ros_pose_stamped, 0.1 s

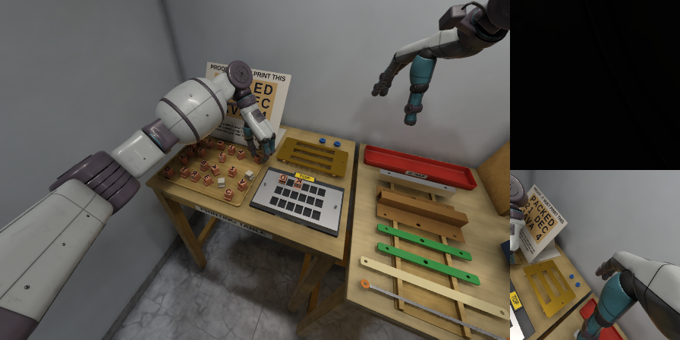R 685 -369 257, 0 0 -100, 100 0 0, 119, tips 21 -14 152, 30 130 154, 6 130 155. L 755 -42 34, -1 0 -100, 71 71 0, 11, tips 21 -36 153, 23 -80 155, 9 -55 93. Base. Head -3 46. Camera 243 -4 490, 70 -3 -72, -5 -100 0
right_pose: {position: {x: 0.6846, y: -0.3689, z: 0.2573}, orientation: {x: 0.707, y: 0.707, z: 0.000, w: 0.000}}
right_gripper: {position: 0.1190}
right_thumb: {thumb_x: 0.0213, thumb_y: -0.0135, thumb_z: 0.1519}
right_index: {index_x: 0.0300, index_y: 0.1296, index_z: 0.1536}
right_middle: {middle_x: 0.0057, middle_y: 0.1302, middle_z: 0.1545}
left_pose: {position: {x: 0.7546, y: -0.0424, z: 0.0342}, orientation: {x: -0.382, y: -0.924, z: 0.001, w: 0.003}}
left_gripper: {position: 0.0110}
left_thumb: {thumb_x: 0.0212, thumb_y: -0.0361, thumb_z: 0.1531}
left_index: {index_x: 0.0231, index_y: -0.0804, index_z: 0.1547}
left_middle: {middle_x: 0.0088, middle_y: -0.0546, middle_z: 0.0925}
base: {forward: 0.0000, left: 0.0000, turn_left: 0.000}
head: {pan: -0.050, tilt: 0.800}

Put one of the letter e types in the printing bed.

right_thumb: {thumb_x: 0.0213, thumb_y: -0.0134, thumb_z: 0.1520}
left_gripper: {position: 0.0054}
left_thumb: {thumb_x: 0.0211, thumb_y: -0.0396, thumb_z: 0.1531}
left_index: {index_x: 0.0231, index_y: -0.0764, index_z: 0.1547}
left_middle: {middle_x: 0.0087, middle_y: -0.0546, middle_z: 0.0927}
base: {forward: 0.0003, left: 0.0001, turn_left: 0.000}
